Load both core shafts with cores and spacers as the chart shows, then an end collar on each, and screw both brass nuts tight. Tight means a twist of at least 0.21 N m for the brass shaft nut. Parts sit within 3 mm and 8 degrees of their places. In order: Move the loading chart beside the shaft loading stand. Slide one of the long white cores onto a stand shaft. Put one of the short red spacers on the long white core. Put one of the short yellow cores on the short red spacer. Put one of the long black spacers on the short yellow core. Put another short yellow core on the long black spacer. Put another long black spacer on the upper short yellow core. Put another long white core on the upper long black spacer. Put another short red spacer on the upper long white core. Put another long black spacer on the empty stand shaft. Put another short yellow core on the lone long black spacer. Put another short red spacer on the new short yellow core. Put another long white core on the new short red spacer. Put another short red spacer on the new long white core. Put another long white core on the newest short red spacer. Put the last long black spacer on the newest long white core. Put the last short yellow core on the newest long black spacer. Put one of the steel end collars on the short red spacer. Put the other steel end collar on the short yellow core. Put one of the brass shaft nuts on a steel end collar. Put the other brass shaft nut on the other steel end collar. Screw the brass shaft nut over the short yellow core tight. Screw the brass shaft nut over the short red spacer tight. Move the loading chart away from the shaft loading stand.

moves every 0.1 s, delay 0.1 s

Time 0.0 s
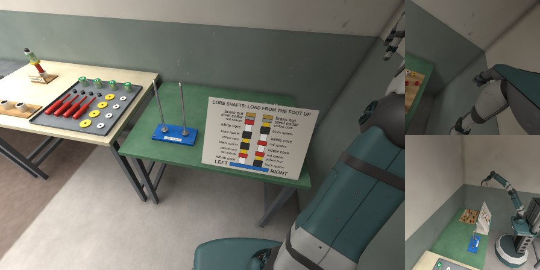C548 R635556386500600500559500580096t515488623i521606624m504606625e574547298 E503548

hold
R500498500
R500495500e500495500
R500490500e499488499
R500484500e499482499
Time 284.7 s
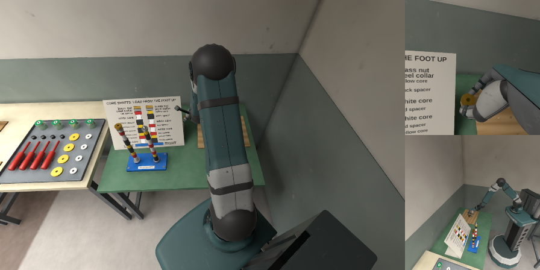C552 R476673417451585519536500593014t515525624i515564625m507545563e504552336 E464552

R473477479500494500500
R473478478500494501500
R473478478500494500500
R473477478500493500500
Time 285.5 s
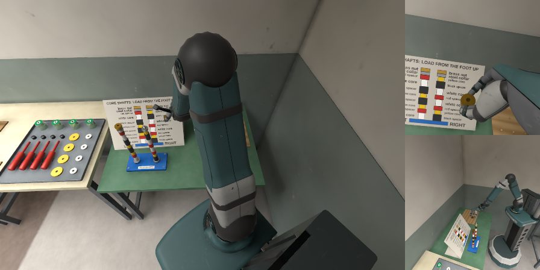C552 R455653399448585510519500598014t515525624i515564625m507545563e502539316 E464552

R472479477500493501500
R472481476500493500500
R471484477500492500500
R472489477500492500500
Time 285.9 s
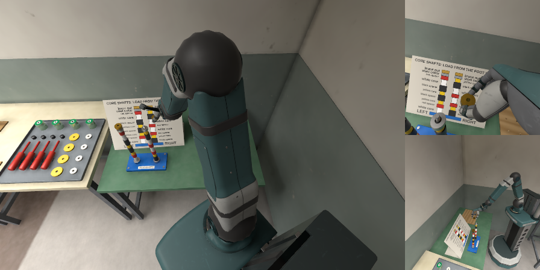C552 R444645390447585504508500600014t515525624i515564625m507545563e502536308 E464552

R476496481500494500500
R483503485499495500500
R490504491
hold
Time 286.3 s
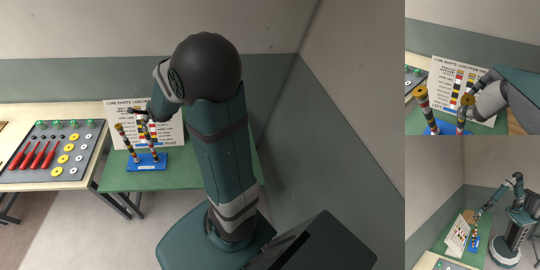C552 R436644382448585499500501600014t515525624i515564625m507545563e500536306 E464552

R499500499500500501500
hold
hold
hold
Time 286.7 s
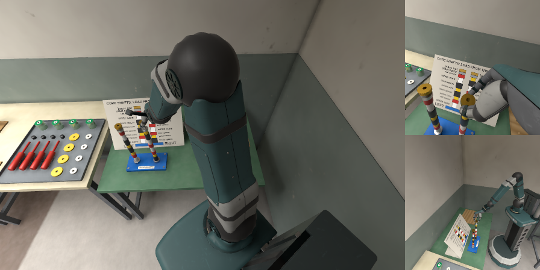C552 R435644382447585499500501600014t515525624i515564625m507545563e500536306 E464552

R500501500
R500503501t503514497m500500499
R500505501
R500506501
R501506501500500500500
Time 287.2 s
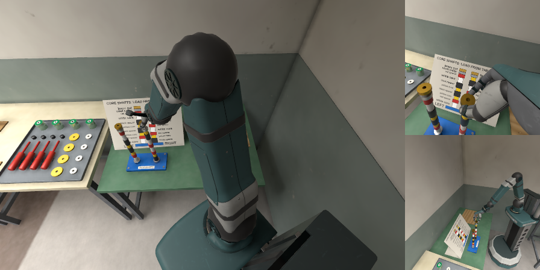C552 R435646382447585499500500600014t517525624i515564625m507545563e499536307 E464552

R501505500
R501505500
R500505500
hold
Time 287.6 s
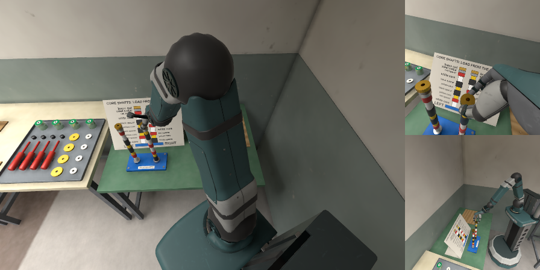C552 R436648382447585500500500600014t517525624i515564625m507545562e498537309 E464552

Rt500514497
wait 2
Rt501507498i501494498
R500499500t501500500i501500500
R500498500t500498500i500502500
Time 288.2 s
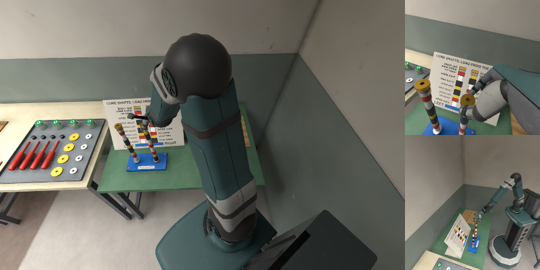C552 R436649382447585500500500600016t516524624i515565625m507545562e498537309 E464552

R500496500t500496500i500504500
R500489500500499499500t500491500i500512500m500499503
R499483500500498498500m500499507
R498484499501495496500t500497500i500507500m499499509
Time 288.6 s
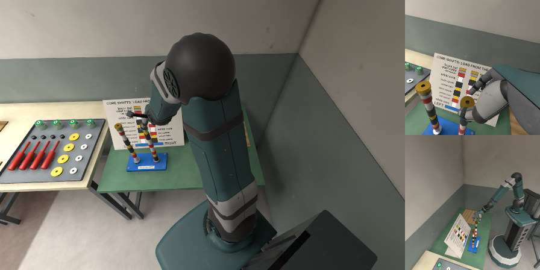C552 R435645382448586499499500600028t516516625i515575626m507544566e500536306 E464552

R496490498503492493500t499501500
R494495498504489490500m500500505
R494498498504487488500m500500503
R494499497504486488500
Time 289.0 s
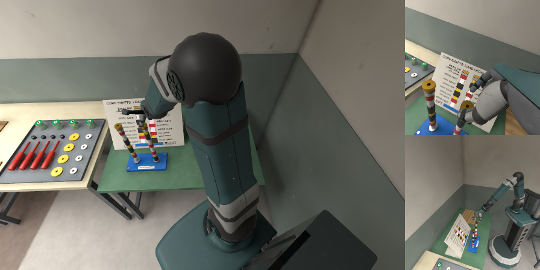C552 R434642382460592497484496599028t515517625i515577625m506543573e501535304 E464552

R494500497504486488500
R493500497504486488500
R493500497503485488500
R493499497504485489500
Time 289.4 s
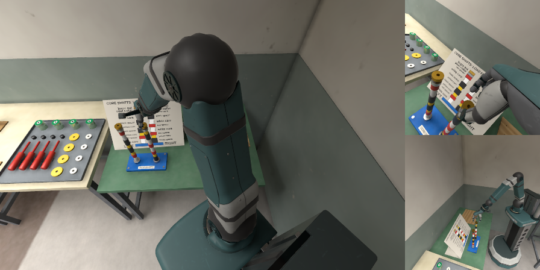C552 R432642380478597495462496593028t515517625i515577625m506543574e499536305 E464552

R494499496504485489500
R494499497504485489500
R494499497503486490500
R494500497503488492500
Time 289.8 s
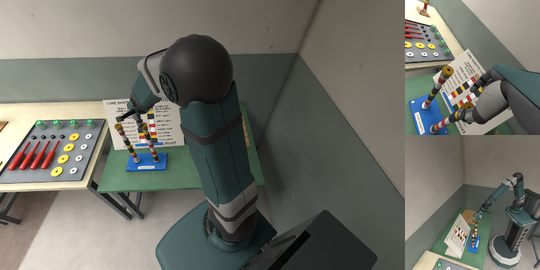C552 R430642379494600498443498582028t515517625i515577625m506543574e498536305 E464552

R496500497502490493500
R497500499501494496500
hold
R500500500
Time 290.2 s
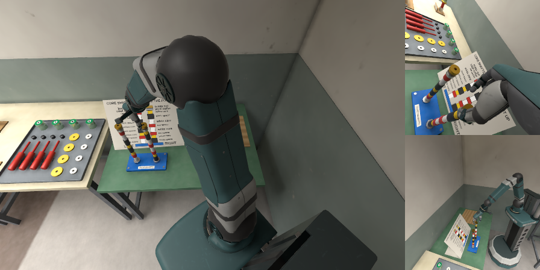C552 R430642379500600500435500576028t515517625i515577625m506543574e497537306 E464552

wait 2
Rt500497501i500504501m500500505
Rt500488501i502514501m499503521
Rt500478500i504521500m498525542
Rt500476498i505521499m498549543
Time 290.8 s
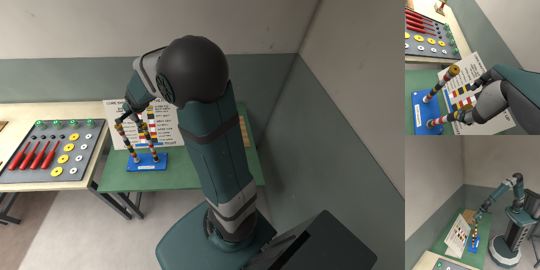C552 R430642379500600500435500576048t515506626i517590627m505547598e497537306 E464552

Rt500482497m499557527
Ri502508498m500534510
Rm500519501
hold
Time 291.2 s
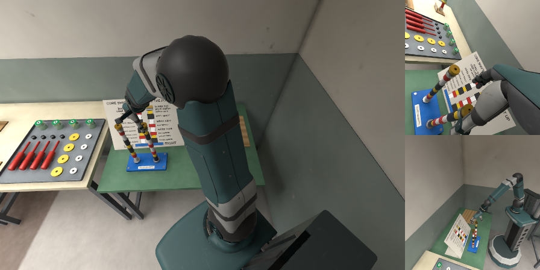C552 R430642379500600500435500576096t515489623i521605624m504601626e497537306 E464552

hold
hold
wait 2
R500506500t500513501i500488501m500492499
R500512500t500517501i500484501m500489499
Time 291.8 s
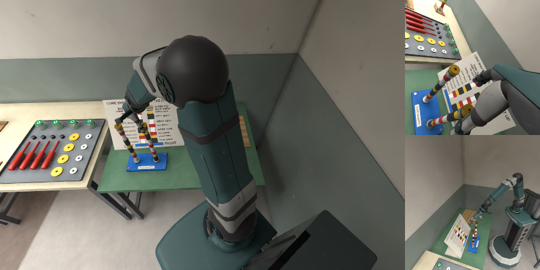C552 R430642379500600500435500576096t515488623i521605624m504605626e497537306 E464552

R500516500t500515501i500486501m500488500
R501516498t500513500i500488500m500487500
R504510492t500514500i500488500m500487500
R509503488t500513500i500489500m500488500
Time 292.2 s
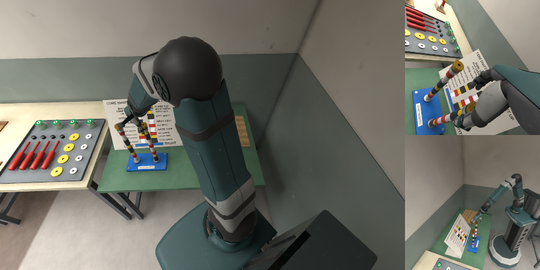C552 R430649378500600500435501576064t515508624i521585626m504589625e495538308 E464552

R512500495500501500500t500511500i500488500m500488500
R514500505500503500500t500502500i500495500m500488500
R516501512500504500500t500502500i500495500m500495500
R519500513500505500500t500502500m500500499
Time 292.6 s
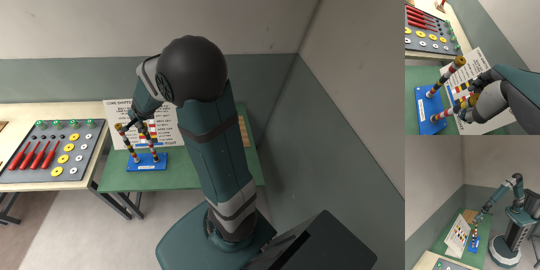C552 R435649378500600500437500578042t515519624i521574626m504579626e497537307 E464552

R522499511500505500500t500503500i500499500m500501499
R520500511500505500500t500501500i499493499m500499500
R502500517500502500500t500505499i499488498m500496500
R482500522500499499500t501510498i500488498m500494499
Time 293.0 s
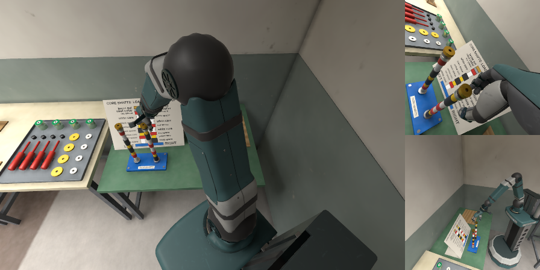C552 R441649382500600500442500582040t515521624i521574626m504578625e498537309 E464552

R477501513500497499500t501511498i500491498m500494499
R484501498500497500500t501509498m500495499
R487499490500497501500t504497501i500506501m500499501
R485500490500497501500i500508502
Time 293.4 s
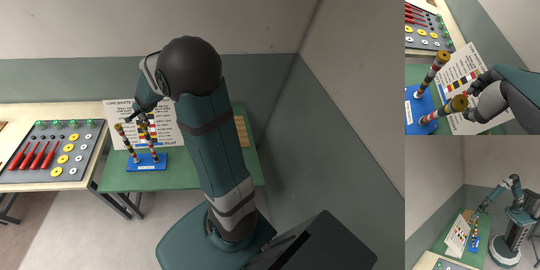C552 R433649385500600500439500579027t506525623i521563623m504571624e494539311 E464552

R481500492500497500500t509498502
R483500492500497500500t512506501
R497500483500498501500t511511500
R512500474500499501500t507509499
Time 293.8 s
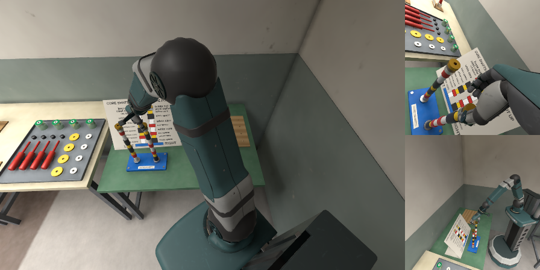C552 R428649382501600500435501576038t515518625i521571625m504572625e494539310 E464552

R518499483500501500500t500502499
R517500501500503500500t496500500
R516502513500504500500
R520501514499505500500t497499500m499494499
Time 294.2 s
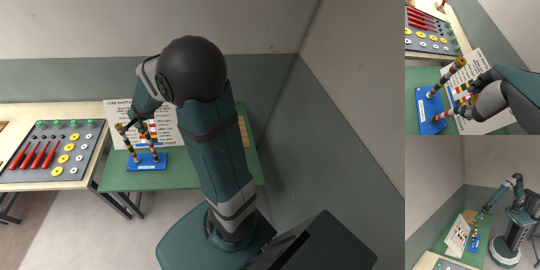C552 R435649378500600500437500578037t517523624i521571625m505577626e498537307 E464552

R524500511499505500500m499492499
R521500510500505499500m499493498
R502501517500502500500i499491499m500498499
R482501522500499500500i499491499m500501500
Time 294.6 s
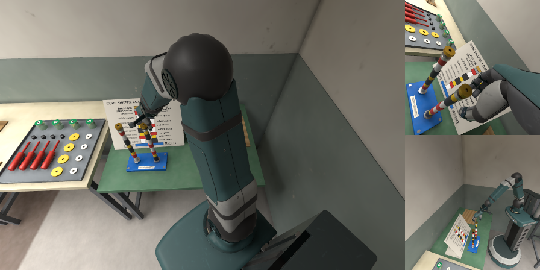C552 R441649382500600500442500582035t515522624i521575626m504569625e498537309 E464552

R477501514500498499500i500497500
R484501498500497500500i500501500m500502501
R488499490500497500500t503503500
R486499490500497500500t507505500
